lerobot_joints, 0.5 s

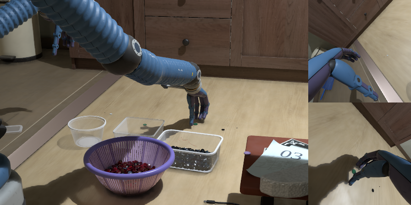R joints 69 20 -12 35 25 -37 0, 974 -515 27, -3 1 -100, 98 -17 -3, 51, tips 15 14 144, 23 79 142, 6 80 142, -10 81 137. L joints 61 0 -31 90 -4 -84 31, 874 -30 313, -1 0 -100, -100 0 1, 116, tips 15 27 139, 23 -111 142, 6 -111 142, -11 -112 137. Torso joints 4. Camera -838 -897 781, 90 27 -35, 28 -96 -2
{"right_j1.pos": 68.6, "right_j2.pos": 20.1, "right_j3.pos": -12.5, "right_j4.pos": 34.8, "right_j5.pos": 24.7, "right_j6.pos": -36.7, "right_j7.pos": -0.2, "right_grip.pos": 44, "right_thumb_x.pos": 14.9, "right_thumb_y.pos": 13.7, "right_thumb_z.pos": 144.2, "right_index_x.pos": 22.8, "right_index_y.pos": 79.4, "right_index_z.pos": 142.3, "right_middle_x.pos": 6.0, "right_middle_y.pos": 80.1, "right_middle_z.pos": 141.9, "right_ring_x.pos": -10.3, "right_ring_y.pos": 80.7, "right_ring_z.pos": 137.3, "left_j1.pos": 60.5, "left_j2.pos": 0.1, "left_j3.pos": -30.6, "left_j4.pos": 90.4, "left_j5.pos": -3.7, "left_j6.pos": -83.8, "left_j7.pos": 30.8, "left_grip.pos": 100, "left_thumb_x.pos": 15.1, "left_thumb_y.pos": 26.8, "left_thumb_z.pos": 138.8, "left_index_x.pos": 23.0, "left_index_y.pos": -110.8, "left_index_z.pos": 142.2, "left_middle_x.pos": 6.0, "left_middle_y.pos": -110.8, "left_middle_z.pos": 142.1, "left_ring_x.pos": -10.5, "left_ring_y.pos": -111.5, "left_ring_z.pos": 137.4, "t1.pos": 4.4}

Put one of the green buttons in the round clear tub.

{"right_j1.pos": 69.1, "right_j2.pos": 19.8, "right_j3.pos": -12.5, "right_j4.pos": 33.2, "right_j5.pos": 25.0, "right_j6.pos": -35.7, "right_j7.pos": -0.8, "right_grip.pos": 44, "right_thumb_x.pos": 15.0, "right_thumb_y.pos": 13.3, "right_thumb_z.pos": 144.2, "right_index_x.pos": 22.8, "right_index_y.pos": 79.6, "right_index_z.pos": 142.3, "right_middle_x.pos": 5.9, "right_middle_y.pos": 80.3, "right_middle_z.pos": 142.1, "right_ring_x.pos": -10.3, "right_ring_y.pos": 80.3, "right_ring_z.pos": 137.3, "left_j1.pos": 60.5, "left_j2.pos": 0.1, "left_j3.pos": -30.6, "left_j4.pos": 90.4, "left_j5.pos": -3.7, "left_j6.pos": -83.8, "left_j7.pos": 30.8, "left_grip.pos": 100, "left_thumb_x.pos": 15.1, "left_thumb_y.pos": 26.8, "left_thumb_z.pos": 138.8, "left_index_x.pos": 23.0, "left_index_y.pos": -110.8, "left_index_z.pos": 142.2, "left_middle_x.pos": 6.0, "left_middle_y.pos": -110.8, "left_middle_z.pos": 142.1, "left_ring_x.pos": -10.5, "left_ring_y.pos": -111.5, "left_ring_z.pos": 137.5, "t1.pos": 4.4}
